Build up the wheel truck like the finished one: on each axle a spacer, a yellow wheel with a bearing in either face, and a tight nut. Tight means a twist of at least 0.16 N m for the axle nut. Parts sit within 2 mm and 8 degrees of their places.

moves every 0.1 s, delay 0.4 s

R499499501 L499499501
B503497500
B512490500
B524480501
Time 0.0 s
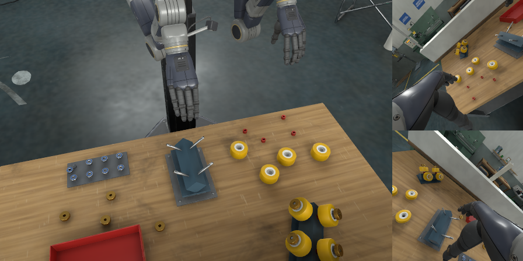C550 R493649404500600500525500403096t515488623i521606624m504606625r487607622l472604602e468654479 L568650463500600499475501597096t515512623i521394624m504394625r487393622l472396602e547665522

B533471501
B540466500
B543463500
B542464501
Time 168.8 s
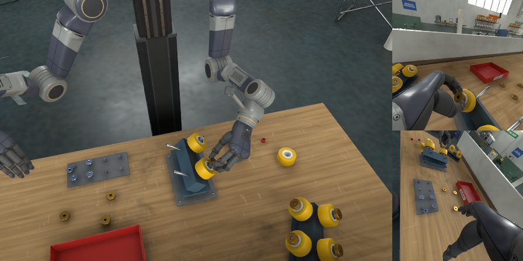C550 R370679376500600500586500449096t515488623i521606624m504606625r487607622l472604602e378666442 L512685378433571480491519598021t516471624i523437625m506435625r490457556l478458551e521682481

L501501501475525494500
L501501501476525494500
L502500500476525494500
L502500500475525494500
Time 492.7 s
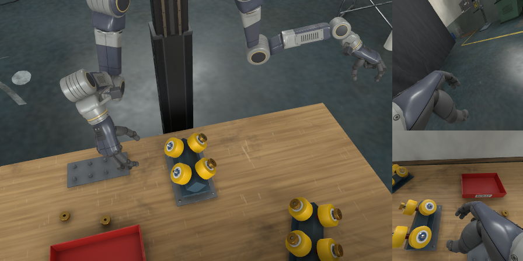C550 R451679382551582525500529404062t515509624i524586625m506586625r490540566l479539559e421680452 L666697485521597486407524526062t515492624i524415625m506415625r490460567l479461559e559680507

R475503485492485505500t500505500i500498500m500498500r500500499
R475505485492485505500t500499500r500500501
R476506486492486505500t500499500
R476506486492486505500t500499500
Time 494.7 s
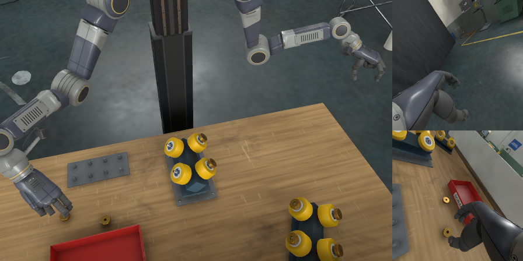C550 R401701350500600500581500442043t515517625i524576625m506576625r490540566l479539559e400663434 L666697485521597486407524526062t515492624i524415625m506415625r490460567l479461559e559680507

R500509501
R499507501
R500506502
R500506502
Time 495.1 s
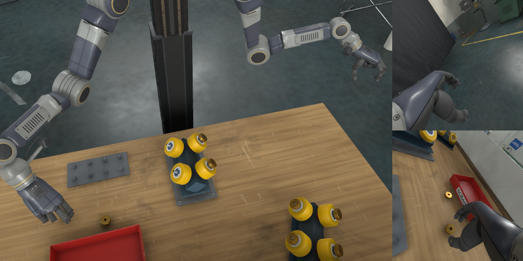C550 R401707350500600499581500442043t515517625i524576625m506576625r490540566l479539559e401664434 L666697485521597486407524526062t515492624i524415625m506415625r490460567l479461559e559680507

R500503501
hold
hold
hold
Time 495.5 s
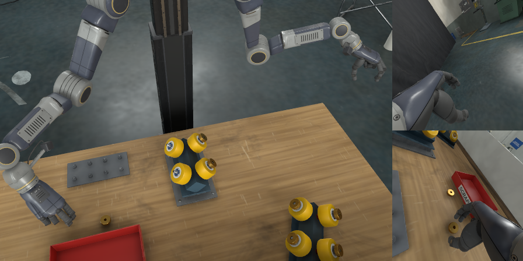C550 R401711350500600500581500442043t515517625i524576625m506576625r490540566l479539559e401665434 L666697485521597486407524526062t515492624i524415625m506415625r490460567l479461559e559680507

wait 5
R500500501
hold
hold
hold
R500500501t500503500i500499500m500499500
R501501501t500508499i500496500m500496500r500500499l500500499
R500501500t500503500i500498500m500499500r500500501l499500500
R500501500t500509498i500495499m500495499r500500498l500500499
R500501501t500497500i500501500m500501500r500500501l500500501
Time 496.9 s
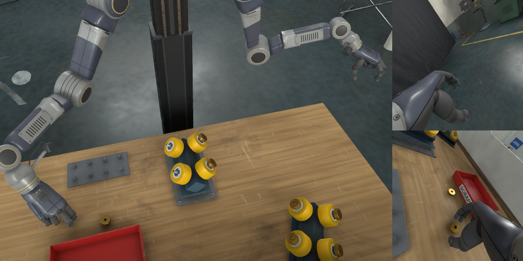C550 R401712350500600499581500441043t515518625i524576625m506576625r490540566l479539559e402665434 L666697485521597486407524526062t515492624i524415625m506415625r490460567l479461559e559680507

Ri500501500
Rr500500501
R500500501
hold
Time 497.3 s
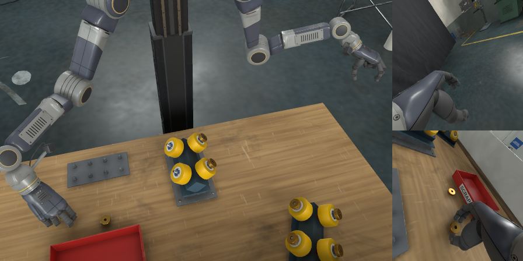C550 R401713350500600499581500441032t515525624i524572625m506572625r490540565l479539559e402665434 L666697485521597486407524526062t515492624i524415625m506415625r490460567l479461559e559680507

Rt500504500i500496500m500496500
Rt500505500
Ri500495500m500496500
Rt500504500i500495500m500496500
Rt500503500i500495500m500496500
Rt500503500i500495500m500496500
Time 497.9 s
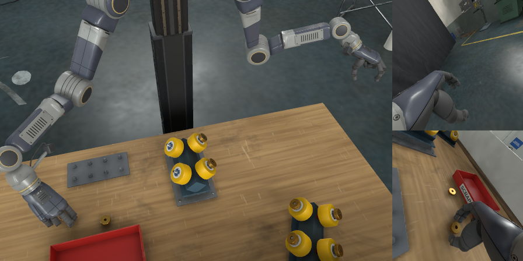C550 R401713350500600499581500441038t515520624i524573625m506574625r490540566l479539560e402665434 L666697485521597486407524526062t515492624i524415625m506415625r490460567l479461559e559680507

Rt500503500i500495500m500496500
Rt500499500i499500500m500495500
Rt500503499i500498499m500499499
Rt501510498i499496499m500497499r500500498l500500498
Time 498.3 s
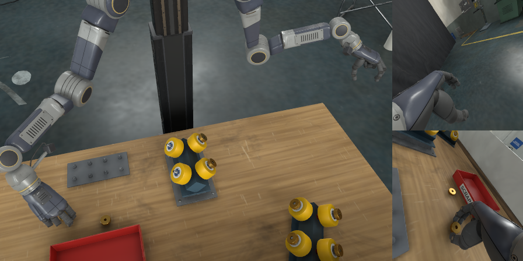C550 R401713350500600499581500441026t515526624i524566625m506567625r490540566l479539560e402665434 L666697485521597486407524526062t515492624i524415625m506415625r490460567l479461559e559680507

Rt501516496i499493498m500496498r500500497
Rt501512497i499495498l501500497
Rt501512497i499493498m500494498r500500497
Rr500500497l501501497
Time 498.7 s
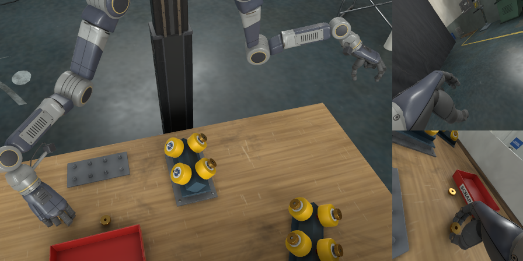C550 R401713350500600499581500442024t515526624i524565625m506566625r490540566l479539559e402665434 L666697485521597486407524526062t515492624i524415625m506415625r490460567l479461559e559680507

hold
Rt501512497r500500497l500500498
Rt501513497l500500498
Rr500501497l500500498
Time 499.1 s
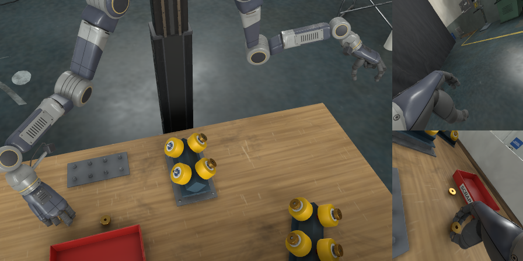C550 R401713350500600499581500441022t515528624i524564625m506566625r490540562l479539556e402665434 L666697485521597486407524526062t515492624i524415625m506415625r490460567l479461559e559680507

Ri499493498l500501498
Rt501514496i499492498m500493497r500501498l500501498
R499494500r500501498
R499489500l500501499
R500484501t501515496r499501499
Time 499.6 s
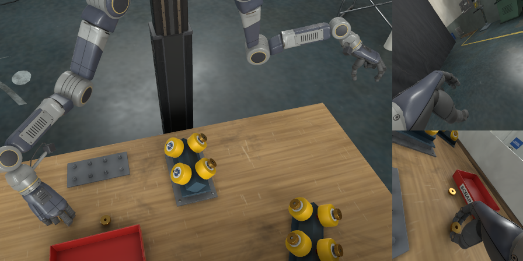C550 R401713350500600499581500441022t515528624i524564625m506566625r490540559l479540553e402665434 L666697485521597486407524526062t515492624i524415625m506415625r490460567l479461559e559680507

R501482502500499500500r499501499
R503481503499497499500t501516496r499502499
R504481504498496498500i499492498
R506481506498493497500m500492497
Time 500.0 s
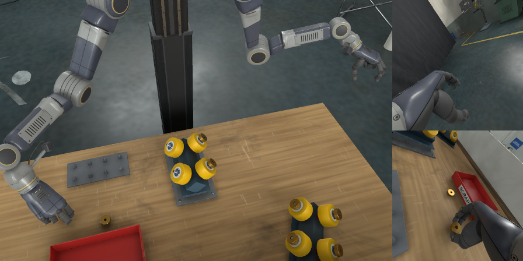C550 R401710350500600499581500442021t515528624i524564625m506565625r490541556l478541551e401664434 L666697485521597486407524526062t515492624i524415625m506415625r490460567l479461559e559680507

R507482508497490496500
R509483510496488495500
R512483511496487495500
R514483512496486495500
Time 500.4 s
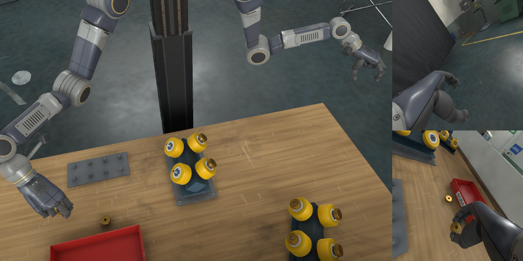C550 R403702351502600498584497446021t515528624i524564625m506565625r490543556l478542551e401664434 L666697485521597486407524526062t515492624i524415625m506415625r490460567l479461559e559680507

R515484514495485494500
R515486515495485493500
R515488514496485494500t502516495
R516489513496484494500e499499500
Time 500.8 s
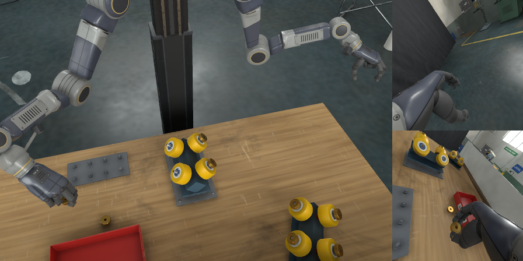C550 R407695354509599492592488463021t515528624i524564625m506565625r489543556l478542551e400664434 L666697485521597486407524526062t515492624i524415625m506415625r490460567l479461559e559680507

R518490514495484493500
R518490513495485494500
R519490512495485494500e500498499
R519491513495484494500e496497500
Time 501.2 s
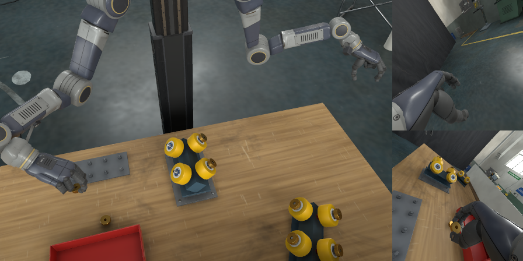C550 R416688361522597488597476490021t515528624i524564625m506565625r489543556l478542551e401664435 L666697485521597486407524526062t515492624i524415625m506415625r490460567l479461559e559680507

R518492515495484494500e495497501
R517493514496485493500e495497500
R517493513496485493500e495496499
R518493513495485494500t502516495i498491497e495497498
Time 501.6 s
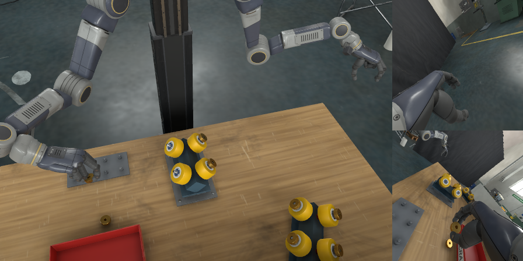C550 R425684366534593487593468515021t515528624i524564625m506565625r489543556l478542551e400664435 L666697485521597486407524526062t515492624i524415625m506415625r490460567l479461559e559680507

R520493514495484494500e496497498
R520493515495484494500e498496498
R520493514495485494500e500497497
R521495514495485493500e499497496
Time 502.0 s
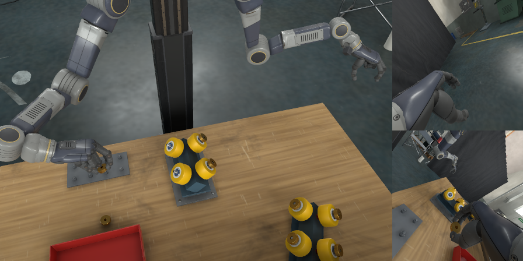C550 R434681372545589490584462539021t516528624i524564625m506565625r489543556l478542551e398663435 L666697485521597486407524526062t515492624i524415625m506415625r490460567l479461559e559680507

R522496515496484493500e498496496
R521497515495484494500e498494494
R521498514495485494500e498493494
R521498513495485494500e499493492
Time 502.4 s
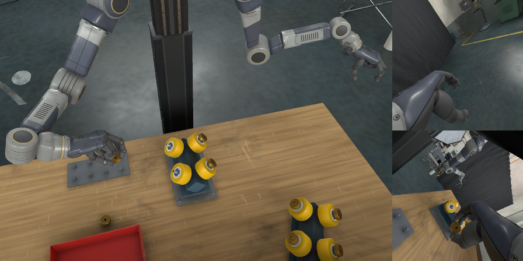C550 R444678378555583495568459561021t516528624i524563625m506565625r489543556l478542551e398662434 L666697485521597486407524526062t515492624i524415625m506415625r490460567l479461559e559680507

R520499513495485494500e500493491
R519500513496486494500e502494491
R519501512496487494500e504494490
R517501510496488495500
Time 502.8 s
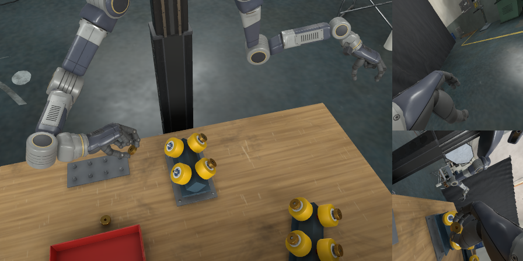C550 R454677384563578504547459578021t516528624i524563625m506565625r489543556l478542551e397659432 L666697485521597486407524526062t515492624i524415625m506415625r490460567l479461559e559680507

R515502509496489496500e505496490
R513504508497490496500e502493490
R512504506498492497500e501491491
R511505505498495498500e501493493
